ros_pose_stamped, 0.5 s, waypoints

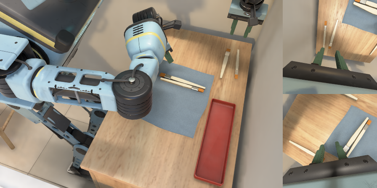R 428 119 58, 35 25 -90, 63 -78 2, 36. L 663 198 163, 1 14 -99, -100 8 0, 36. Base. Camera 537 -609 771, -17 58 -79, 96 27 -1
right_pose: {position: {x: 0.4275, y: 0.1194, z: 0.0575}, orientation: {x: -0.920, y: -0.326, z: -0.210, w: 0.062}}
right_gripper: {position: 0.0358}
left_pose: {position: {x: 0.6631, y: 0.1981, z: 0.1629}, orientation: {x: -0.675, y: 0.735, z: 0.048, w: 0.051}}
left_gripper: {position: 0.0359}
base: {forward: 0.0000, left: 0.0000, turn_left: 0.000}

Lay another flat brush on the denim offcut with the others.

right_pose: {position: {x: 0.4091, y: 0.1415, z: 0.0602}, orientation: {x: -0.860, y: -0.464, z: -0.188, w: 0.093}}
left_pose: {position: {x: 0.6630, y: 0.1984, z: 0.1629}, orientation: {x: -0.669, y: 0.740, z: 0.048, w: 0.053}}
base: {forward: -0.0001, left: -0.0003, turn_left: 0.000}
